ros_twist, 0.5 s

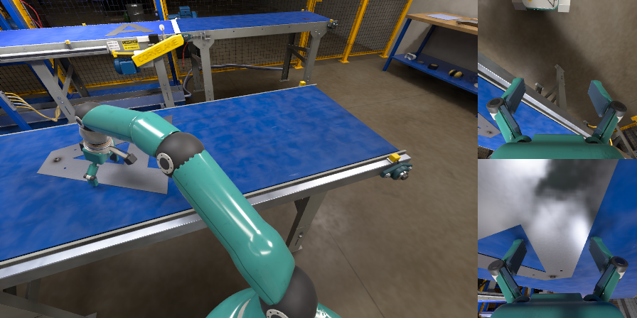R 697 -259 7, 32 11 -94, -31 95 0, 96. L 431 149 157, 0 0 -100, 0 100 0, 96. Head -62 45. Camera 99 -72 510, 33 -62 -71, -88 -47 0

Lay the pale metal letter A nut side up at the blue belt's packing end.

right_twist: {linear: {x: 0.000, y: 0.001, z: 0.000}, angular: {x: 0.00, y: 0.00, z: 0.00}}
right_gripper: {position: 0.051}
left_twist: {linear: {x: 0.000, y: 0.000, z: 0.000}, angular: {x: 0.00, y: 0.00, z: 0.00}}
left_gripper: {position: 0.096}
head: {pan: 0.00, tilt: 0.00}
